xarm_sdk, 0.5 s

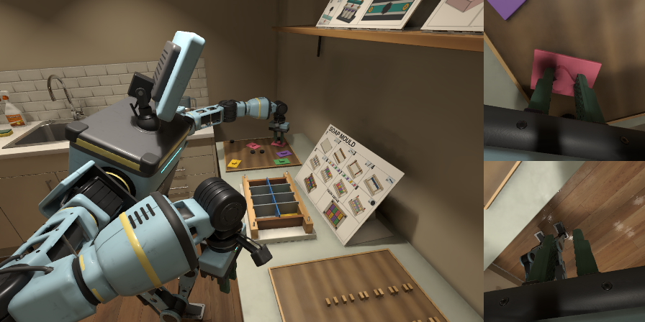R 420 -360 200, 0 0 -100, -24 -97 0, 22. L 508 685 34, -1 0 -100, -94 34 1, 26. Base. Camera 519 -677 674, -15 86 -49, 99 15 -4
right.set_servo_cartesian([420.4, -359.6, 200.3, -180.0, 0.2, -14.0])
right.set_gripper_position(168)
left.set_servo_cartesian([508.4, 685.4, 34.3, 179.7, -0.1, -109.8])
left.set_gripper_position(201)
base.move(0.0, 0.0, 0.0)

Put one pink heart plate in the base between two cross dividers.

right.set_servo_cartesian([420.1, -359.8, 200.4, -180.0, 0.3, -14.0])
left.set_servo_cartesian([513.3, 612.3, 114.9, 180.0, 0.0, -106.3])
left.set_gripper_position(0)
